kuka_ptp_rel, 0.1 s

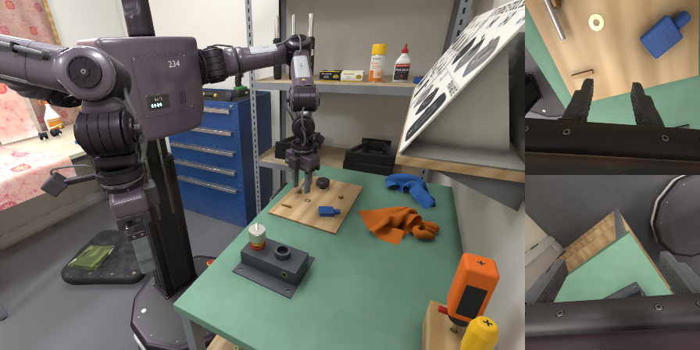R joints 125 54 -129 111 -74 15 -109, 450 -276 219, 0 0 -100, -95 31 0, 110. L joints 104 53 -124 110 -65 0 43, 430 256 104, 0 0 -100, 98 -19 0, 44. Torso joints 733. Camera 873 -403 534, -61 66 -44, 74 67 -4

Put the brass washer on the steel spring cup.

R: PTP_REL {A1 0.00, A2 0.00, A3 -0.01, A4 -0.05, A5 0.00, A6 0.02, A7 -0.05}
L: PTP_REL {A1 -0.48, A2 2.72, A3 -0.61, A4 -0.87, A5 0.51, A6 -0.54, A7 -3.54}
